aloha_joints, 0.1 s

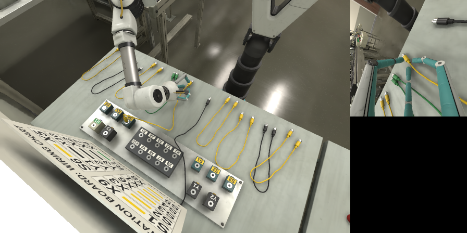R joints 72 52 -103 84 -64 100 -139, 298 -234 18, -78 14 -61, 60 -12 -79, 25, tips 0 -22 199, 15 9 199, -15 8 200. Torso joints 407. Base. Camera 772 -46 688, -40 -22 -89, -45 89 -2
[1.254, 0.899, -1.805, 1.467, -1.125, 1.745, -2.425, 0.14, 0.000, -0.022, 0.199, 0.015, 0.009, 0.199, -0.015, 0.008, 0.200, 0.407, 0.000, 0.000, 0.000]

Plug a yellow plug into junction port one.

[1.251, 0.971, -1.817, 1.522, -1.080, 1.671, -2.374, 0.14, 0.000, -0.022, 0.199, 0.015, 0.009, 0.199, -0.015, 0.008, 0.200, 0.407, 0.000, 0.000, 0.000]
